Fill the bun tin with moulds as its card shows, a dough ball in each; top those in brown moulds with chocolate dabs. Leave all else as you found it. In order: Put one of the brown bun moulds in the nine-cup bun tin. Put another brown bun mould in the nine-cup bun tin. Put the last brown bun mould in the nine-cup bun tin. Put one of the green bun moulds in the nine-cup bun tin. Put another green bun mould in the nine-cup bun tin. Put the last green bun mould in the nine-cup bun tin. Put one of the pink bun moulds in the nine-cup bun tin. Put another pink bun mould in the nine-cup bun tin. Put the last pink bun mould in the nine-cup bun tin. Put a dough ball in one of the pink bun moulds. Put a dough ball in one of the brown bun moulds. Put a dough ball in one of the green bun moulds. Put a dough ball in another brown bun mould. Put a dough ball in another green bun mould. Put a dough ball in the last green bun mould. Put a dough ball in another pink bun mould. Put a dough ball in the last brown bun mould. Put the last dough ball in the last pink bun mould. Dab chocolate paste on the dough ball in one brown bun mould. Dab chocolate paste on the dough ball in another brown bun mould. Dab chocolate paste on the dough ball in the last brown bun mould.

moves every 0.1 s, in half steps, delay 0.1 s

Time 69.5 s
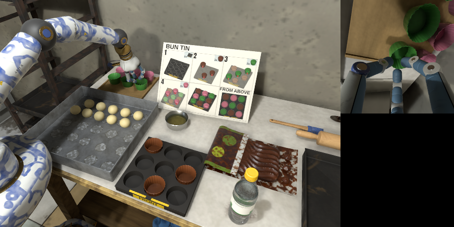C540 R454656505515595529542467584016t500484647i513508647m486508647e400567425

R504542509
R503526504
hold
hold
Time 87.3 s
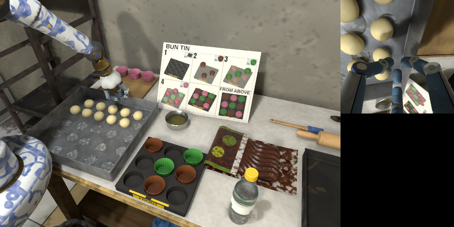C540 R440653467520596520567472569016t500484646i514508647m487508646e383538412

R454500600504486497500
R455500598504488497500
R455500598503488499500
R454500600503488499500
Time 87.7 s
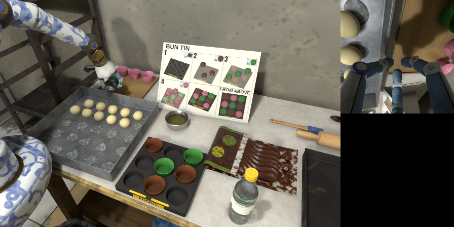C540 R430654489519595523560470574016t500484646i514508647m487508646e377547420

R454500600504488500500
R456500596505488498500
R459500589504488497500
R466500572503490499500
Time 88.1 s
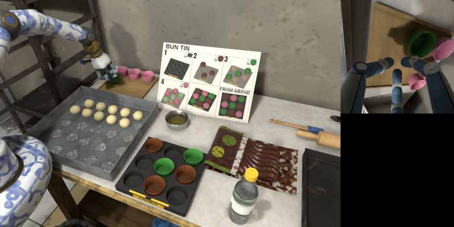C540 R420654510518595526553469579016t500484646i514508647m487508646e374559428

R477500549
R490498524504496502500
R498500508
hold
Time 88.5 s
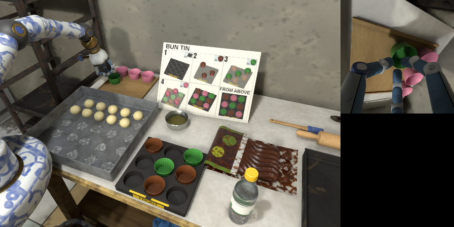C540 R416654520517595527549468581016t500484646i514508647m487508646e375568431

R502500501501500498500
R500498500
hold
hold
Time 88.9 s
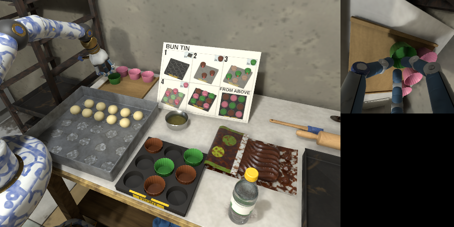C540 R416654520517595528549467581016t500484646i514508647m487508646e374568431

hold
R504526504
R508550511
R508550511
R505534507
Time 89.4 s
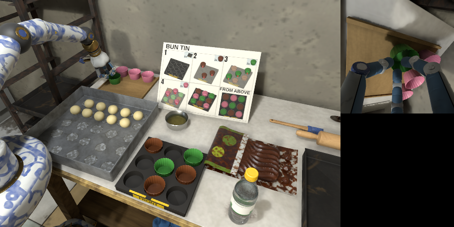C540 R417659521517595527549468581016t500484646i514508647m487508646e376573433

R503516504502500501500
hold
hold
hold
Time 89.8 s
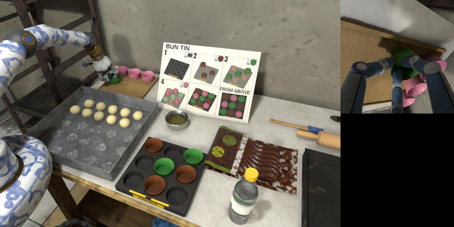C540 R417664522517595528549467581016t500484646i514508647m487508646e377577434

R500502500t500504500i496498500m504498500
hold
Rt500504500i496497500
Rt500499500i496497500m504497500
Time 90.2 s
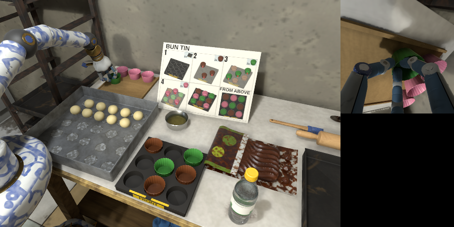C540 R417664522517594528549467581010t500487647i511507647m489507646e377577434

Ri496497500m504497500
Ri495497500m504497500
Ri495497500m504497500
Rt500503499i497498498m503498498
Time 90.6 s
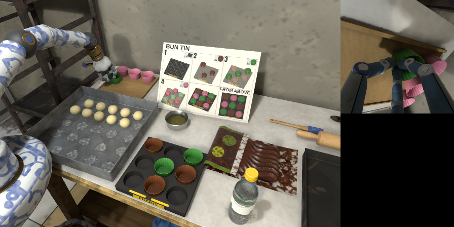C540 R417664522517594528549467581005t500486647i507504647m493504647e377577434

Rt500507497i493496495m507496495
R500496500t500508497i491495494m509495494
R501476498
R503452490e490466493
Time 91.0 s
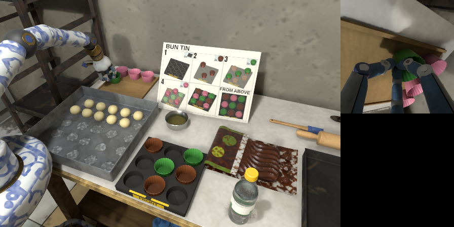C540 R417663522517595528549467581001t500488646i506503646m494503646e377577434

R509438464e482434482
R515440438497500501500
R525460414
R528486400
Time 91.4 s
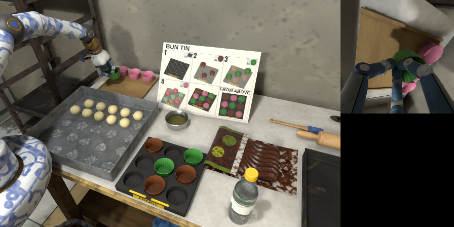C540 R420651512517595528549468581001t500488646i506503646m494503646e374563429

R529498394497500501500
R529500394
R529500394495502502500
R529500394
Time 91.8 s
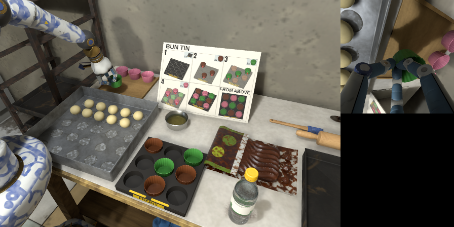C540 R426651490516595527549468581001t500488646i506503646m494503646e377546419

R530500392
R530500392496500503500
R531500395
R531500395495500502500
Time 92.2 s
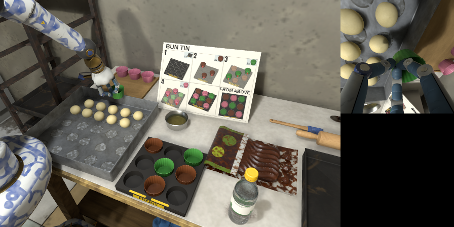C540 R432651466515595526550470581001t500488646i506503646m494503646e383535408

R531500395
R529500394
R530500392497500501500
R530500392496500503500
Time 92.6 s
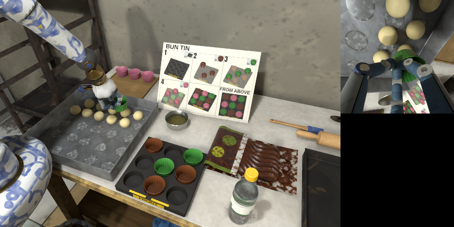C540 R439651443515596524550471582001t500488646i506503646m494503646e391527396

R530500396496500503500
R531500395e523484451
R529500394497500501500e520486452
R529500394496500500500e522490448
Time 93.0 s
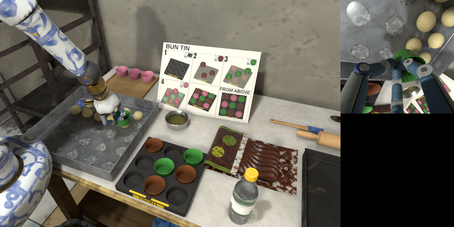C540 R445650420514596523550473582001t500488646i506503646m494503646e398523383

R531502395495500502500
R531500395
R528500395
R528500395497500501500
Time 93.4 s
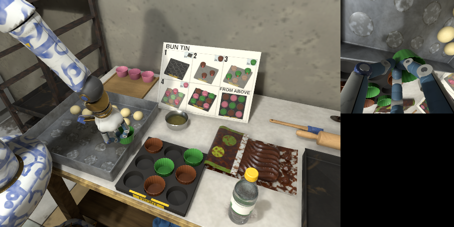C540 R452650397513597522550475583001t500488646i506503646m494503646e403521371

R529500394
R528504395497502501500
R527514397496502503500
R526528408
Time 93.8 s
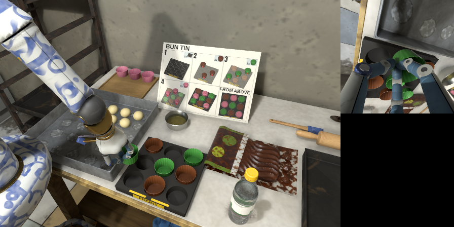C540 R458651374512597521551476583001t500488646i506503646m494503646e407521361

R519544436497500501500
R508556466
R502552487
R500538496
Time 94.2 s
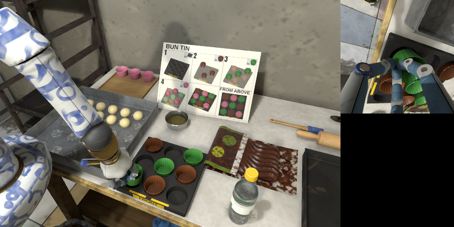C540 R461661362511597520551477583001t500488646i506503646m494503646e418526354

R500518500
hold
R499500502
hold
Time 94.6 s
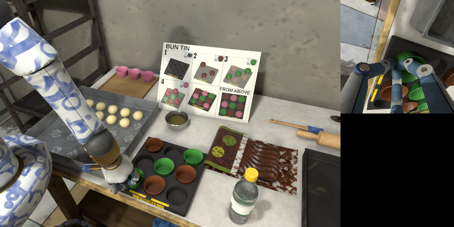C540 R461665362511597519551478583001t500488646i506503646m494503646e422529351

Rt500504498i494497497m506497497
Rt500502499i498499499m502499499
Rt500499500i501500500m499500500
Rt500499500i501501500m499501500
Rt500498500i502501500m498501500
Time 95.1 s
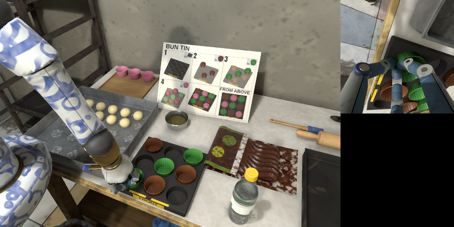C540 R461665362511597519551478583002t500487646i507503647m494503646e422529351

Rt500498500i502501500m498501500
Rt500496500i503502500m497502500
hold
Rt500499500i505503500m495503500
